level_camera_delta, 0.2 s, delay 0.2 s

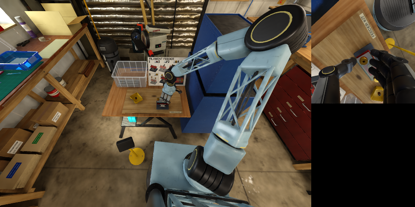R 114 737 575, 0 100 0, -60 0 -80, 36, tips 0 -31 176, 30 28 178, 0 29 178, -30 28 178. Camera 870, 0 82 57, 100 0 0

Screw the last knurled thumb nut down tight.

R500502499500460501489t500505500i500494500m500495500r500495500
